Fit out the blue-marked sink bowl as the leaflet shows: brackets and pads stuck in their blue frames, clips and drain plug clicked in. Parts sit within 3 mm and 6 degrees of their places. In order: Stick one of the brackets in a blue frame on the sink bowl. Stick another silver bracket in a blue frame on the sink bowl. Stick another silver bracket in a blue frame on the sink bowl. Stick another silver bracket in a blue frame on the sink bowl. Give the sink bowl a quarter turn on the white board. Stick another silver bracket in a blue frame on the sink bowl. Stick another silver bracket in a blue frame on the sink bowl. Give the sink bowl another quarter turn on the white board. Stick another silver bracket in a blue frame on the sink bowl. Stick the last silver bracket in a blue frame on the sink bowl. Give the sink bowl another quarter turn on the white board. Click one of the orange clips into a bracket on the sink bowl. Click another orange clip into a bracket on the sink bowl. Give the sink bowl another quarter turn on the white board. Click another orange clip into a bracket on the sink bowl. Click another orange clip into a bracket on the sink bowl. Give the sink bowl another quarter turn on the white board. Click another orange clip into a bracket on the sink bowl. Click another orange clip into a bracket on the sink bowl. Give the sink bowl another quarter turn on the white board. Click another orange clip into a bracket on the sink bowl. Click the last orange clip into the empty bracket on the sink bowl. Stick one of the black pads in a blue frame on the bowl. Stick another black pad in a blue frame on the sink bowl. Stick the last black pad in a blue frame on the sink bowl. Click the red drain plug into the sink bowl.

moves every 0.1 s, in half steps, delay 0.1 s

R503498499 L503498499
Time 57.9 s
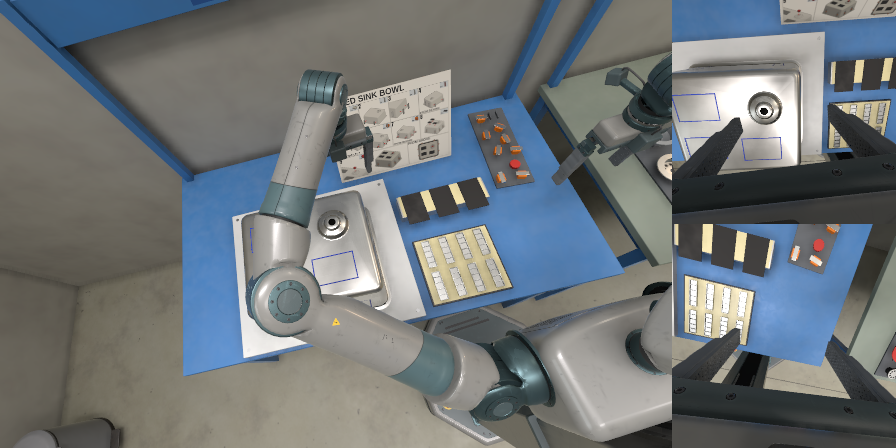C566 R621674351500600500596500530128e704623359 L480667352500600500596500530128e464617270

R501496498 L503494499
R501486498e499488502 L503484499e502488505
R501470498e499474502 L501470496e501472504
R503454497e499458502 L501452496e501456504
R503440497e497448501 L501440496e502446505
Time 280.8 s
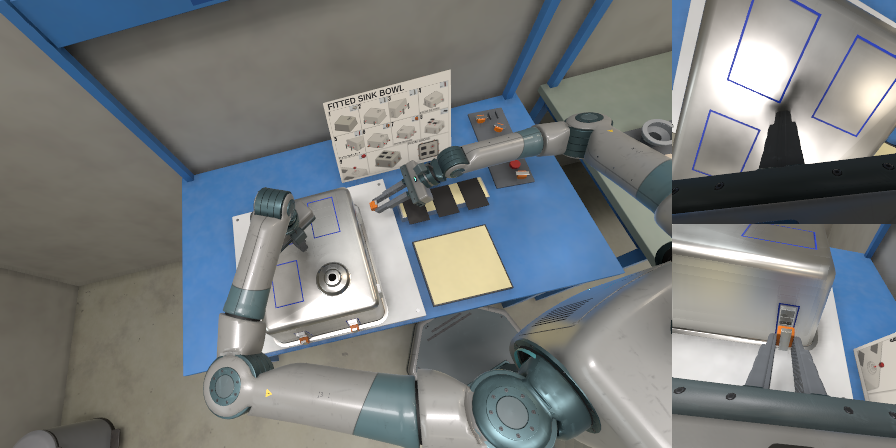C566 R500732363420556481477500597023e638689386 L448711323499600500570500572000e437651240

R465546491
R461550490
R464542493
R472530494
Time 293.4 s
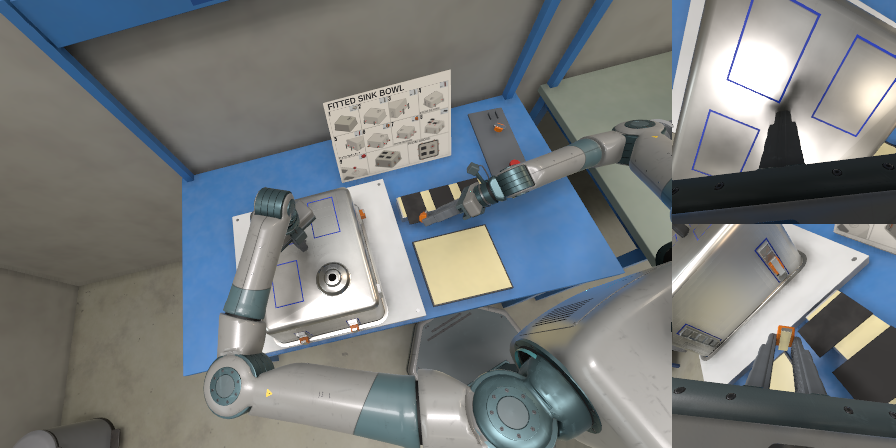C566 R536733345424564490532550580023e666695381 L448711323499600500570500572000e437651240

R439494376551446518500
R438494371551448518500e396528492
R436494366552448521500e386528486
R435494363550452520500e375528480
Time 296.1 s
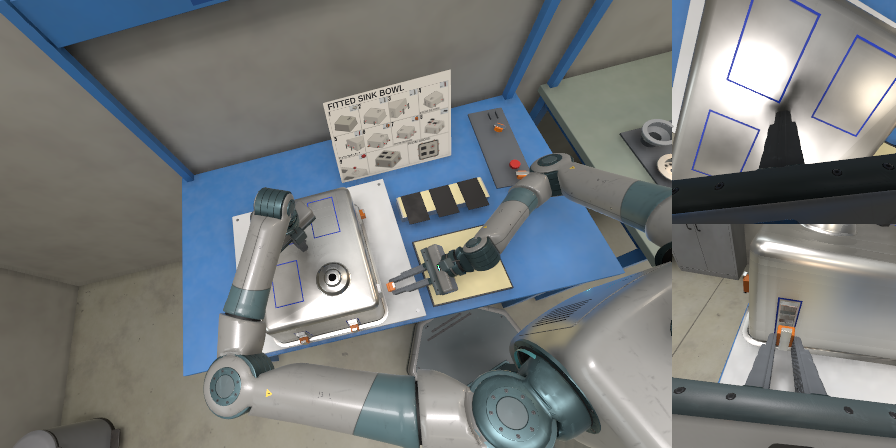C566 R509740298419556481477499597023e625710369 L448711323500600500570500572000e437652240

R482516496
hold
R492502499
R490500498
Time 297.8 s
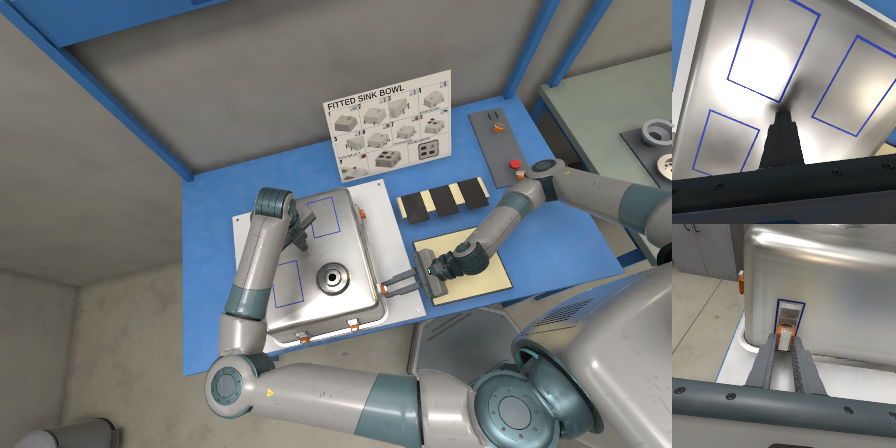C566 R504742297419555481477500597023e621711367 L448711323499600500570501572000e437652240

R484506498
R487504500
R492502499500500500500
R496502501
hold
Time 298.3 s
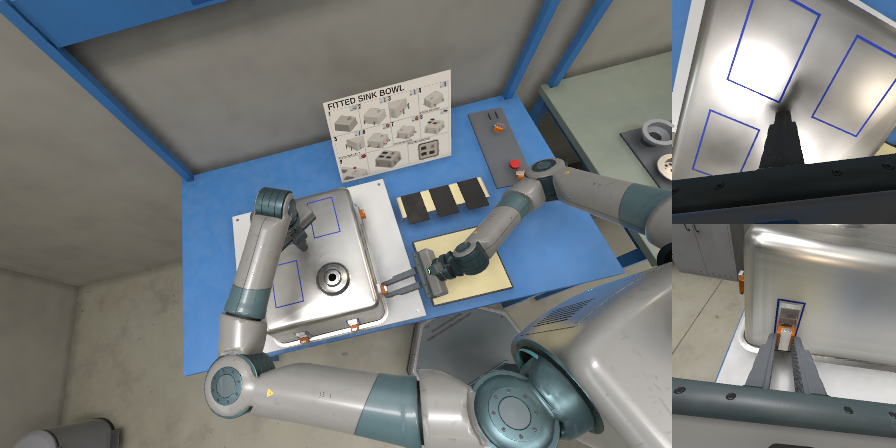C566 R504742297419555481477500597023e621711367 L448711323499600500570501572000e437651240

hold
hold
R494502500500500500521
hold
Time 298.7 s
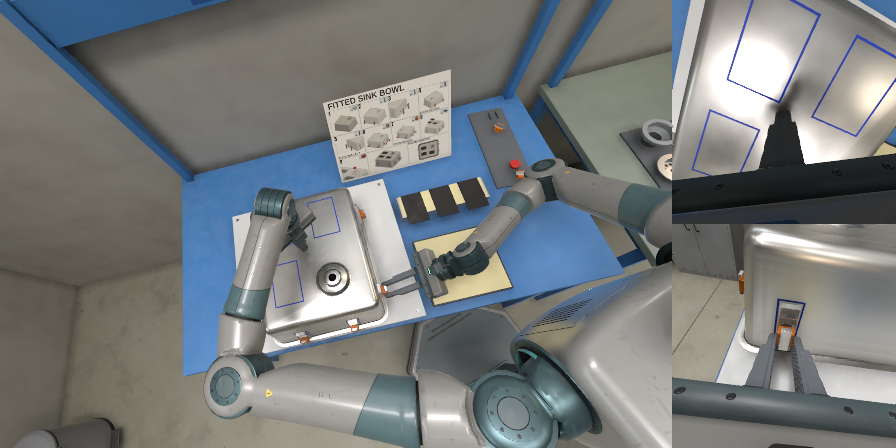C566 R504742297419555481477500597044e621711367 L448711323500600500570500572000e437651240

hold
hold
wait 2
R513490505 L505504493501498498500
R526478510 L502474484501494498500
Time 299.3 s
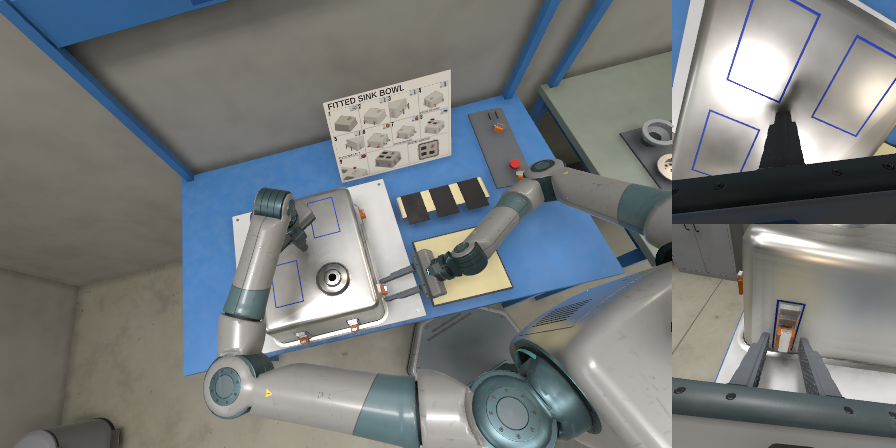C566 R504742297419555481477500597044e621711367 L448711323500600500569500572000e437651240

R541456517 L501460462503486497500
R548432520499500497500 L498450435506476496500
R541404528496504492500 L500460402509464493500
R520384539491506488500e477408564 L499476380509454488500
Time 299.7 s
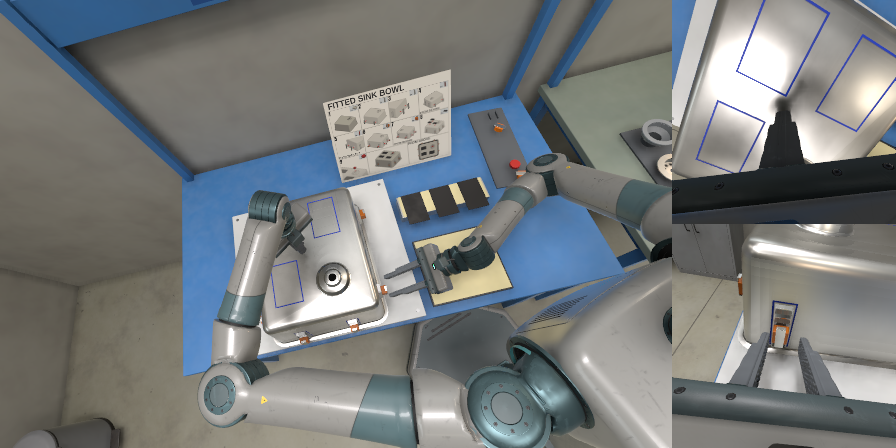C566 R510733301420556481478501597044e625706372 L447705315502600503561497579000e436649229

R490378558488508485500e456384567 L494490366509448486500
R463380574485510482460e448370566 L493498361508444484500
R441392587483512481460e450370556 L494498359508442484500
R429404595482512481474 L497498356509440482500
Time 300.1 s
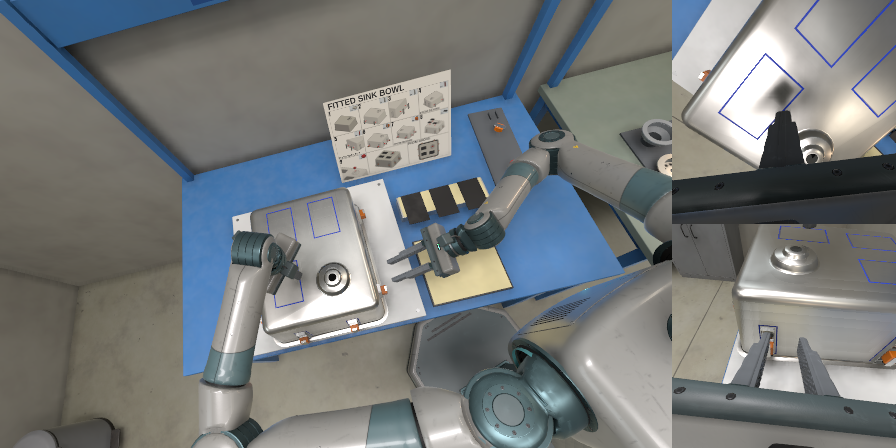C566 R506714312424562481484510598000e617687382 L445704293508599510533488594000e440644202

R422420604481512482500 L498496354507442481500
R417434610480512484500 L497496356507444481500
R415448618478512484500 L496496371505450485500e576454368
R412460624478514485500 L497500392503458486500
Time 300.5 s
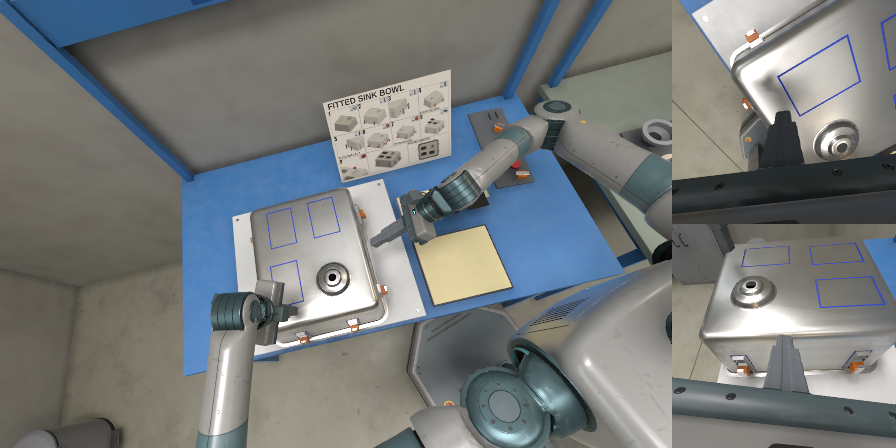C566 R492703329430568479492522597000e612671387 L444704270513598517501482598000e452635175

R413470628478514485500 L499506421502468490500
R414478631477514487500 L499510444501478492500
R416488631475512487500 L502508467
R417494629477512487500
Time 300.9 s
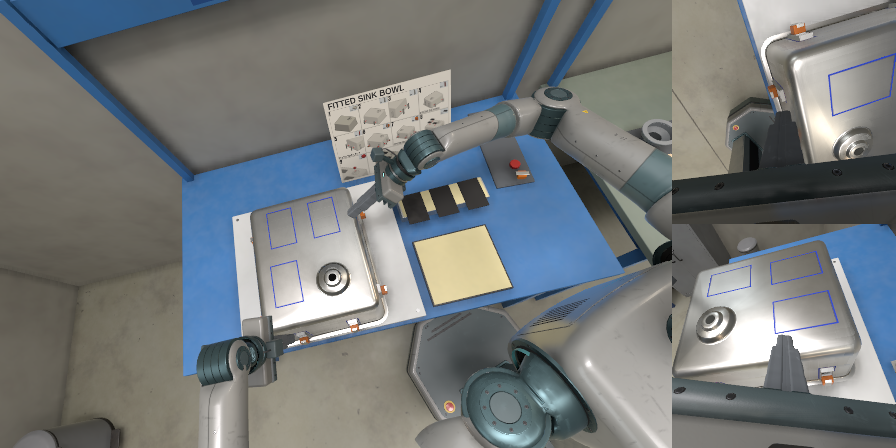C566 R479699348433570475500533594000e604664386 L444705260515597520486482597000e460632164

R422504621478510490500 L503500492
R425510611480510491500
R437520598483508494500
R446526585487506495500
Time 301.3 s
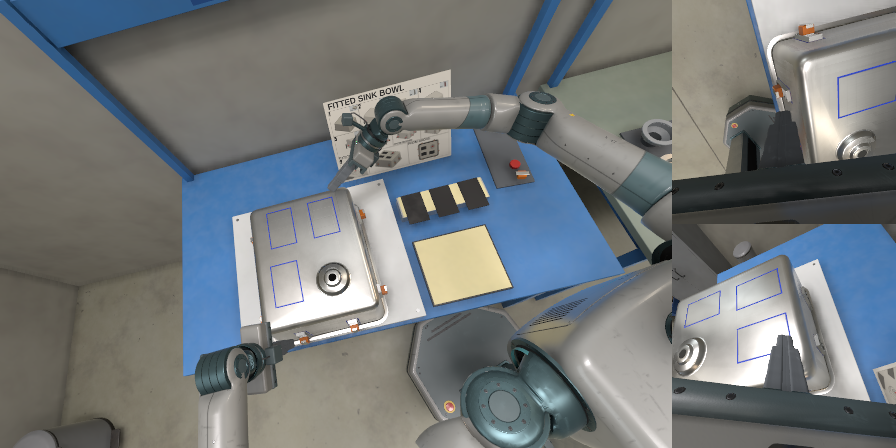C566 R466700368437571469507546589000e591662380 L444705258516597521485482597000e460631164

R461530567492504497500
R475530546497504497500
R488522528
hold
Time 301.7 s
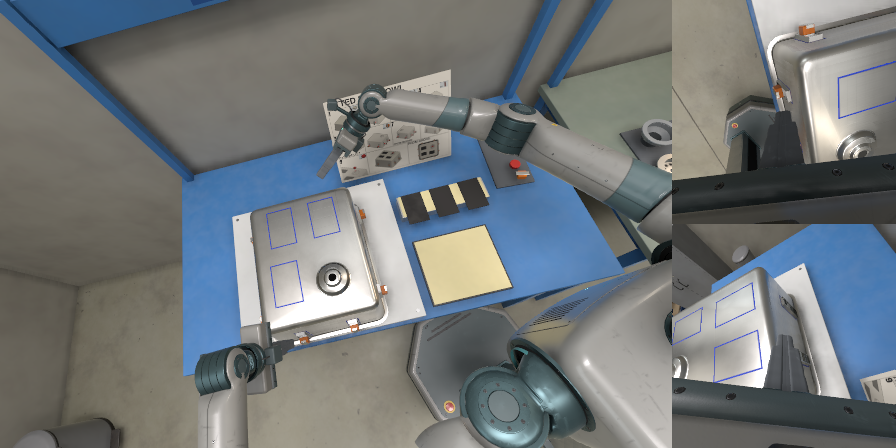C566 R458705379438570466510550586000e581661373 L444706258516597520485482597000e460631164

R502504505
hold
hold
hold
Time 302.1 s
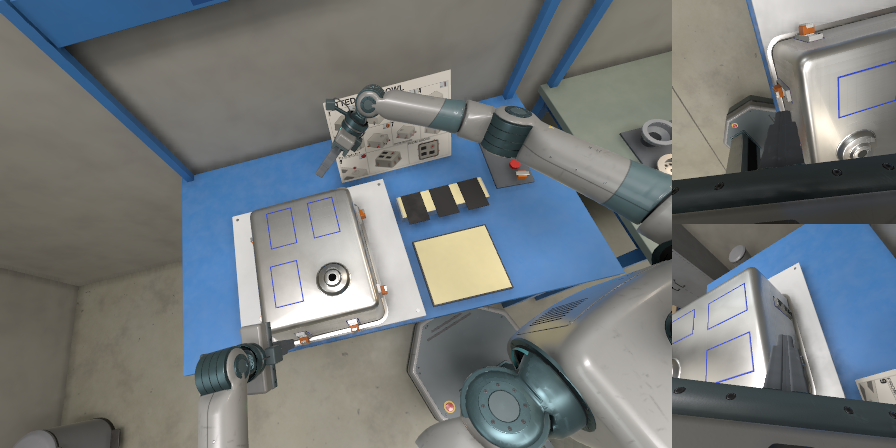C566 R458705380438571467511550586000e581661372 L444705258516597520485482597000e460631164

hold
hold
R506496496 L504498499
R508496496
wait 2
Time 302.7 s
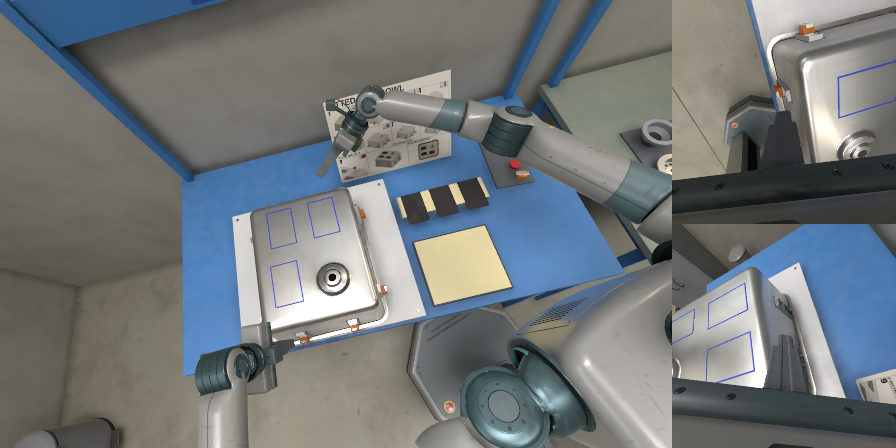C566 R459705379438571467511549586000e581661373 L444706258516597520485482597000e460631164

hold
hold
R504522495e494506494 L501524503
R505548491e495522490 L502548507
R506572483e498538487 L499570515
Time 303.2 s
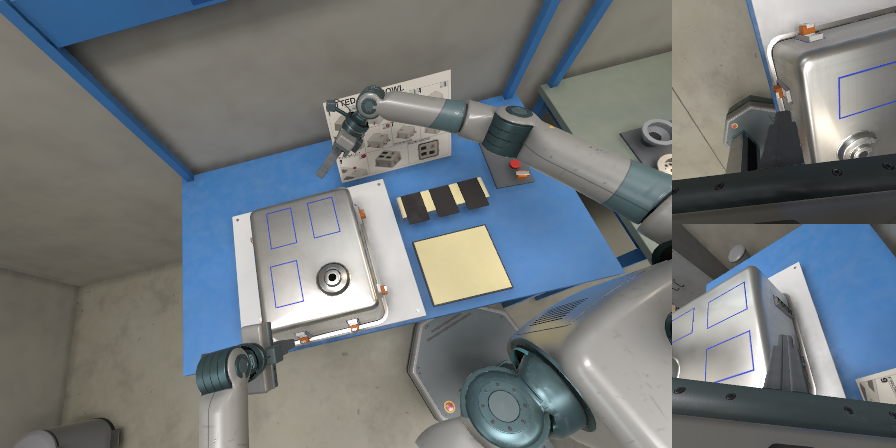C566 R459708379438571467511549586000e582662373 L444709259516597520485482597000e460632164

R506578479497500501500e502546484 L499576521
R507566475 L498564523
R509546476 L499544521
R514522480 L494522517
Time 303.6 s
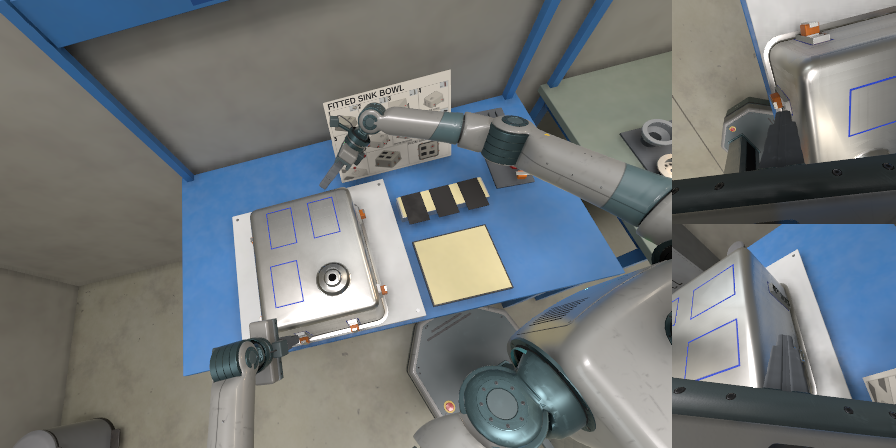C566 R459720376437570466511550586000e583669372 L443720262516597520485482597000e456634169

R519508483 L491508512
R524500487 L484502509
R527498491 L478500509
R536498490 L471498511
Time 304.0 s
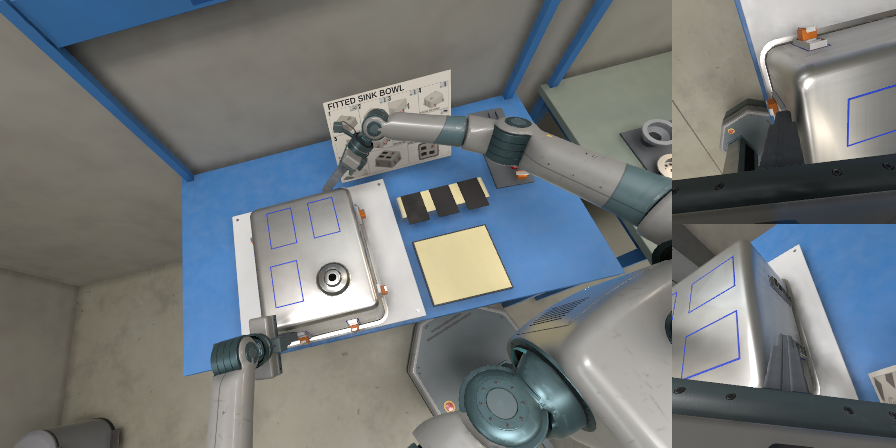C566 R462721374437570467511550586000e587672374 L441721264516597520485482597000e454635171

R544500484 L462498516
R547500481 L457498518
R549500477499498497500 L456500522
R548500475 L455498524
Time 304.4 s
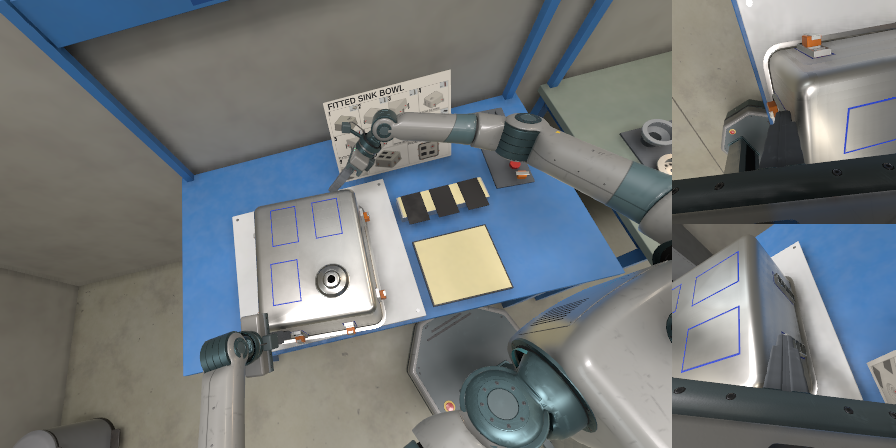C566 R469721373436570468512550586000e595674378 L434721265517597519485484597000e452636174

R548502473 L455498524
R547502470 L456498527
R546502468 L458498527
R546502466 L459498530
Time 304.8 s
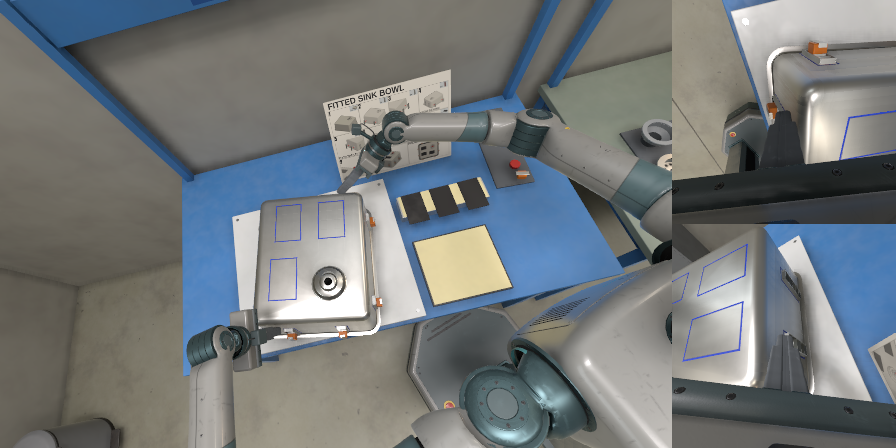C566 R474721371436570469512549586000e603675382 L428721268517597519485484598000e450638178

R545500463 L461498531
R543502463e532504512 L462496535
R542500460 L462498535
R540500459 L464498536
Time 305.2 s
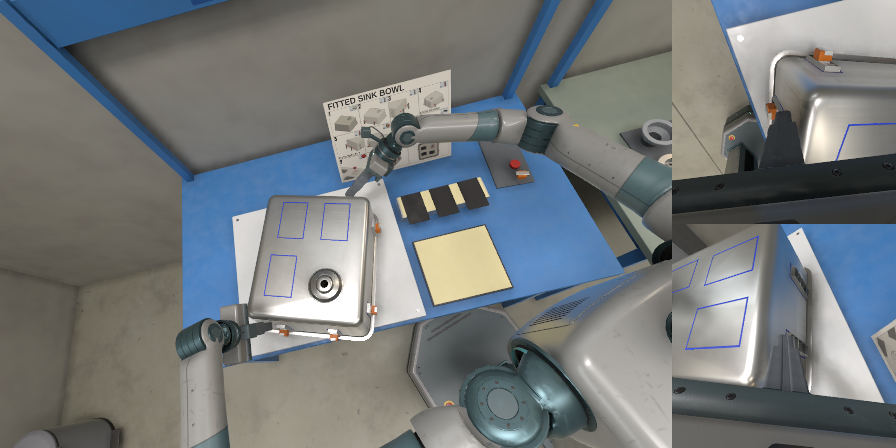C566 R482721367437571469512549586000e609676384 L421721271517597519485484598000e447640183

R537502456 L465496536
R535502455 L467496539
R536502454 L469496540
R535502451 L470496542
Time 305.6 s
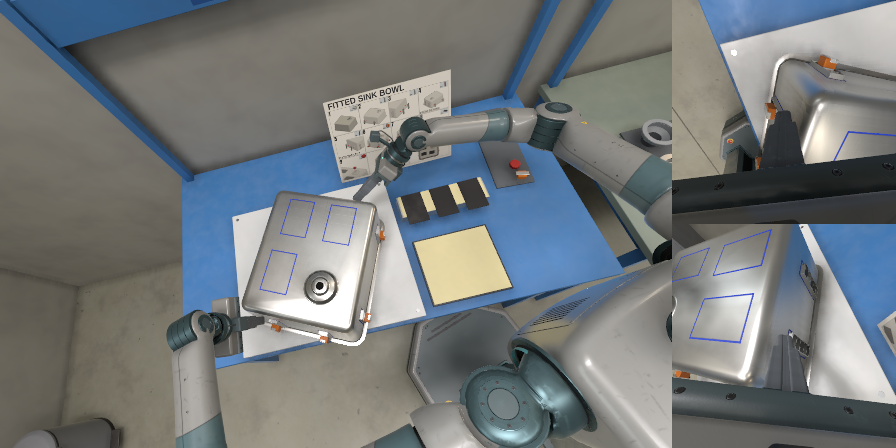C566 R487720363437571469512549586000e615677386 L416721275517597518485484598000e445642188

R536502449 L472496543
R534502448 L471496545
R529502449 L475494546
R527502448 L475494546
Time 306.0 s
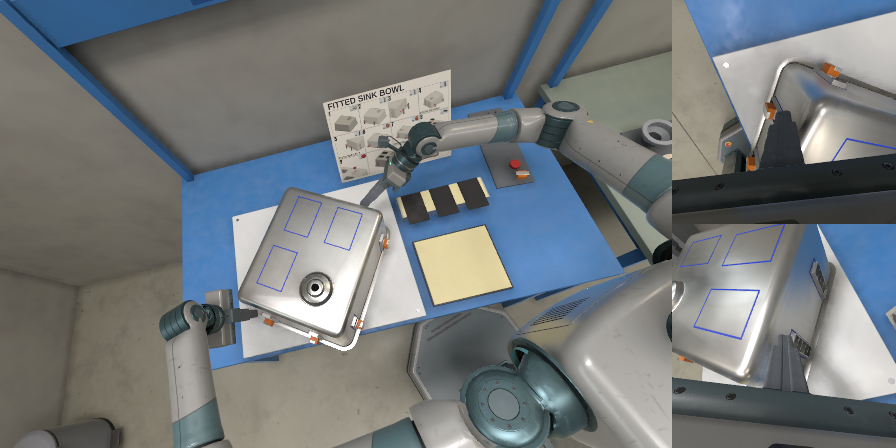C566 R493720357437571469512549586000e620678387 L410722281516597518485484598000e443644194

R527502448 L478494547
R528502446e513506500 L478494547
R526502446 L480494548
R524502447 L482494549
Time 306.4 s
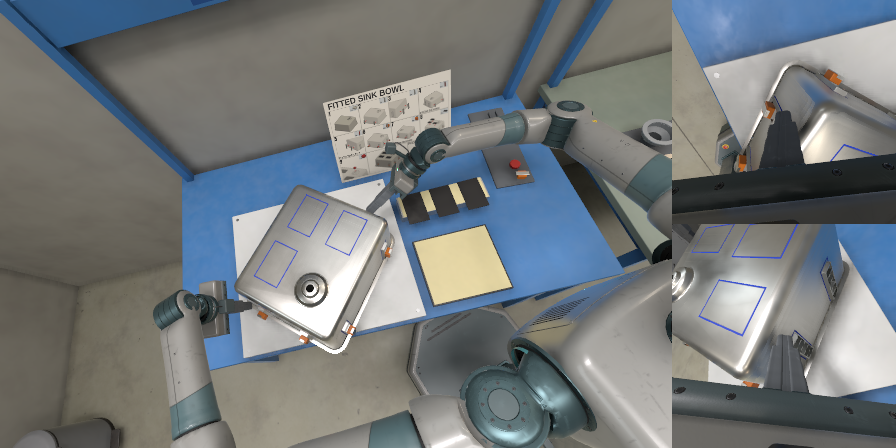C566 R497720352437571469512549586000e623678388 L406722286515597518485484598000e441647201

R524502447 L484494550
R522502444 L485496552e486508555
R521502444 L486494555
R518504445 L488494555
